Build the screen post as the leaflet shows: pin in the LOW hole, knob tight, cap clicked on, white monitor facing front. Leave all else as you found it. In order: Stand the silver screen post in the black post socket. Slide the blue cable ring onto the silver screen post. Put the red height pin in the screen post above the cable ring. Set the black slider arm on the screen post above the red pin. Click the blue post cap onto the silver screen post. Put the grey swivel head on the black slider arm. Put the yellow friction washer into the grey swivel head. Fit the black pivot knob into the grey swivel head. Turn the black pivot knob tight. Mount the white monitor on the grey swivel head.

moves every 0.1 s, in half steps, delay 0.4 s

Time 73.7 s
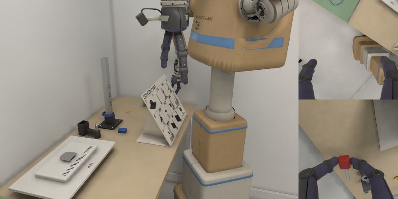C520 R535645658481598507433492426020t500473645i500509647e535525642 L513536405502600502473499596126t500575646i500426647e567446396

R432480524502484501500
R433482521501484502500
R439484520501488502500
R452488516502490501500
R462488511502492501500
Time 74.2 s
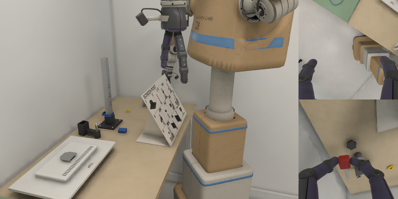C520 R520639665479598506441492419020t500473645i500509647e533518644 L513536405502600502473499596126t500575646i500426647e567446395

R477490507501496502500
R487492504501496502500
hold
hold
R502496499
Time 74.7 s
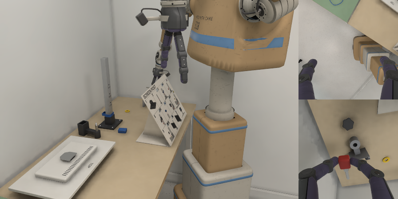C520 R504636670477597504452492413020t500473645i500509647e530517643 L513536405502600502473499596126t500575646i500426647e567446395

hold
R501496498
R498496494
R495494489
R484492482
R476490474
R465488466499500498500
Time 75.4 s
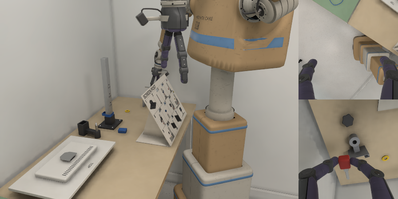C520 R503635671477597504453492412020t500473645i500509647e530518643 L513536405502600502473499596126t500575646i500426647e567446395

R459488460
R452488449
R449486440
R453488430
R460490426
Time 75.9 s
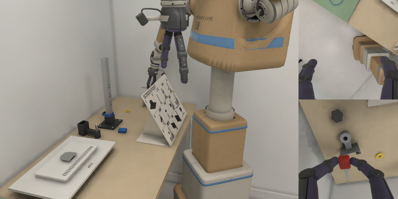C520 R495634664478597504453493412020t500473645i500509647e529515643 L513536405502600502473499596126t500575646i500426647e567446395

R466492425e471504487
R469496421e473506485
R474496422
R477498421499500498500
R475496420
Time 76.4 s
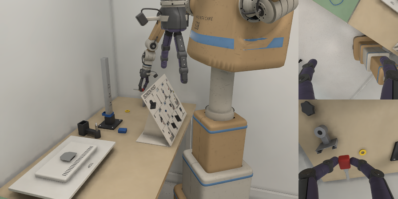C520 R482632647478597504453493412020t500473645i500509647e525514642 L513536405502600502473499596126t500575646i500426647e567446395

R472494417
R470496417
R472498417
R475494420
R475492422e460514462
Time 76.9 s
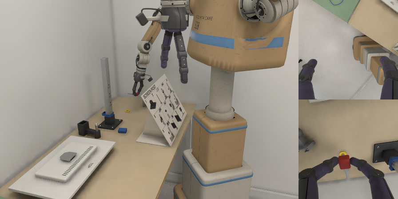C520 R474632625478598504453493412020t500473645i500509647e518516637 L513536405502600502473499596126t500575646i500426647e567446395

R475494426e459514458
R475496426e460516453
R476496430
R475496436
R479498448
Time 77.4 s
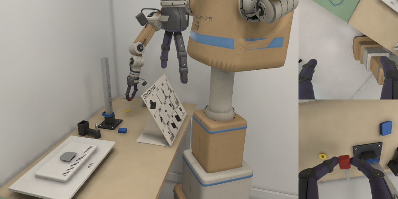C520 R466631604478598503453493412020t500473645i500510647e508521629 L513536404502600502473499596126t500575646i500426647e567446395

R483496461
R488494474
R494496485
R498498492
hold
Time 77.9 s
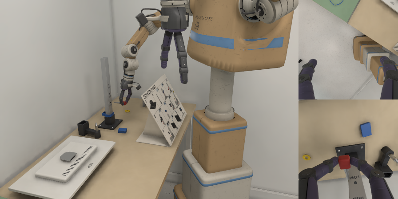C520 R459631587478598504453493412020t500473645i500510647e499525617 L513536404502600502473499596126t500575646i500426647e567446395

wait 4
R502496501
hold
hold
hold
R501496502
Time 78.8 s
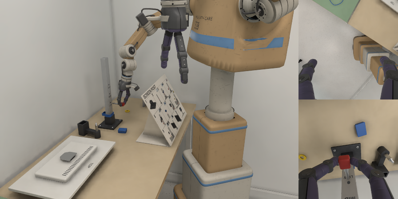C520 R457631584478598504453493412020t500473645i500510647e497526614 L513536404502600502473499596126t500575646i500426647e567446395

R499496502
R494496502
R492496500
R492496502
R491496505
R495496504
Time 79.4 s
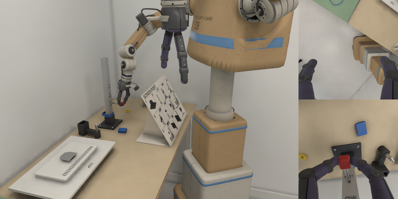C520 R456631585478598504453493412020t500473645i500509647e497526614 L513536404502600502473499596126t500575646i500426647e567446395

R496496501
hold
hold
hold
R500496500
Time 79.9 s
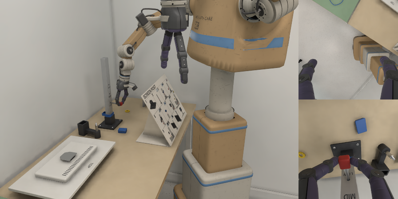C520 R454631585478598504453493412020t500473645i500510647e497526613 L513536404502600502473499596126t500575646i500426647e567446395

R496496501
R495496504
R491496505
R488496503
R488496503
R489498505
R491498505
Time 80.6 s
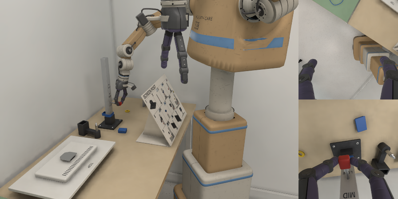C520 R452630586478598504453493412020t500473645i500510647e496526613 L513536404502600502473499596126t500575646i500426647e567446395

R491498505
R490498503
R492496502
R494496502t500510497i500486494
Rt500509498i500488495
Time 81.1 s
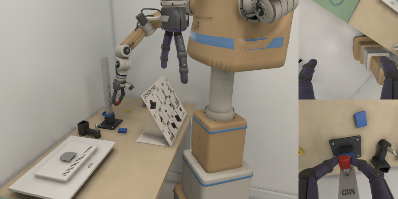C520 R449631587478598504453493412020t500473645i500510647e495526611 L513536404502600502473499596126t500575646i500426647e567446395

hold
R502498501
hold
hold
R498498501
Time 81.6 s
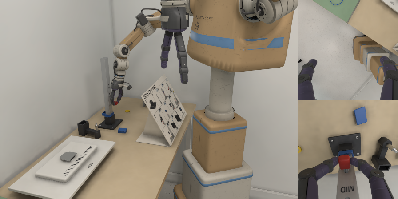C520 R446631588478598504453493412019t500473645i500509647e495526610 L513536404502600502473499596126t500575646i500426647e567446395

R496498501
R495498504t500510497i500486494
R493498504t500512496i500483492
R493498504t500514495i500480490
R494498502t500516494i500477488
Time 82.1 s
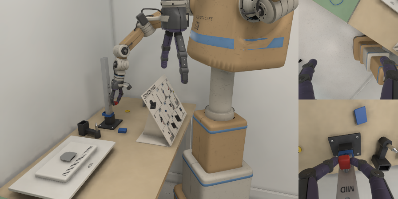C520 R446631588479598504453493412019t500473645i500509647e495527610 L513536404502600502473499596126t500575646i500426647e567446395

Rt500518493i500475486
R497498503t500520493i500472484
hold
hold
R495498504
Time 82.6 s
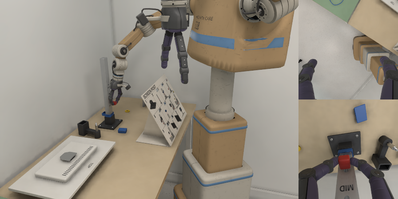C520 R445631588479598504453493412018t500474645i500509646e494527609 L513536404502600502473499596126t500575646i500426647e567446395

R492498502
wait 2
Rt500515495i500479489
R495498504t500505499i500493497
Rt500499500i500501500
R497498503t500497500i500503500
Rt500496500i500505500
Rt500483500i500527499
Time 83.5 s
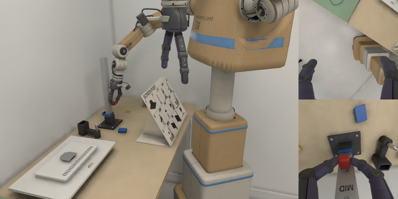C520 R444631588479598504453493412018t500474645i500509646e494527608 L513536404502600502473499596126t500575646i500426647e567446395

Rt500484501i500525500
Rt500493501i500518500
Rt500503500
Rt500507500
hold
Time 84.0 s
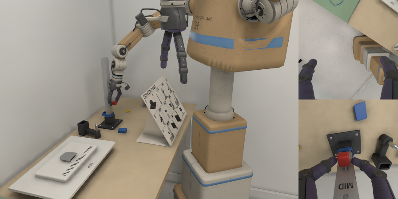C520 R443631589478598504453493412036t500465645i500518647e494527608 L513536404502600502473499596126t500575646i500426647e567446395

hold
hold
hold
R504496499
R506496498
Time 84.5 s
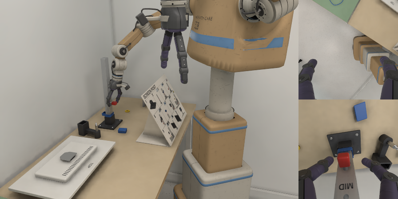C520 R443631589478598504453493412057t500462646i500536647e494527608 L513536404502600502473499596126t500575646i500426647e567446395

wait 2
R504496501
hold
R504498499
R504498499
hold
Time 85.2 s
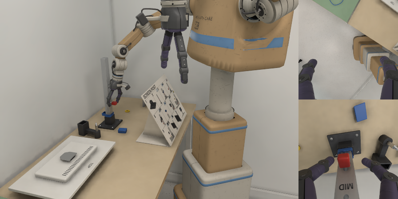C520 R444631588478598504453493412056t500463646i500536647e494527609 L513536404502600502473499596126t500575646i500426647e567446395

hold
R504492499
R507486496
R510480491
R512474484501500502500
R510470476
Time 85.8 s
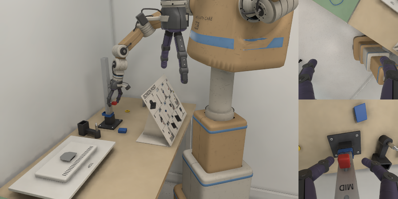C520 R444631588478598504453493412056t500463646i500536647e494527609 L513536404502600502473499596126t500575646i500426647e567446395

R505472467502500501500
R501476454505500503500e480492468
R497480445507500502500
R488486437507500504500
R481492435508498506500
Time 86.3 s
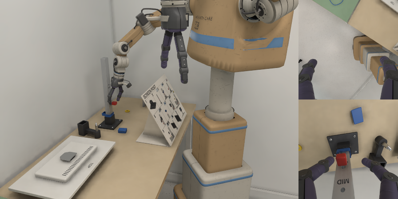C520 R446627586477597504453492412056t500463646i500536647e494524611 L513536404502600502473499596126t500575646i500426647e567446395

R482496437507498504500
R483496440507500504500
R489498453506500505500
R493498462505500503500
R497498476
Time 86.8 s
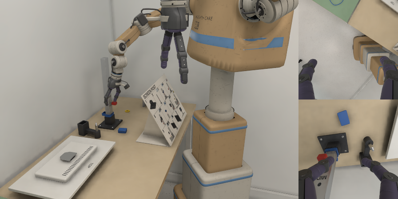C520 R444622572475596509453496412056t500463646i500536647e489524599 L513536404502600502473499596126t500575646i500426647e567445395

R498496486502500501500
hold
hold
R502498501
hold
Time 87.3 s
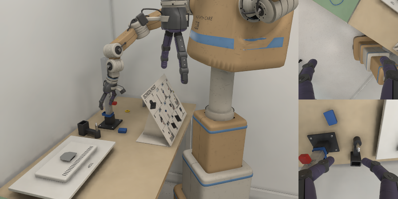C520 R439622558472595514454499411056t500463646i500536647e486527584 L513536404502600502473499596126t500575646i500426647e567445395

hold
R502496501 L502500501
Re498500499 L502504501e493506504
L502506501e495510506
R502496501e497506503 L502510501e495516504
Re496506501 L502514501e494518502
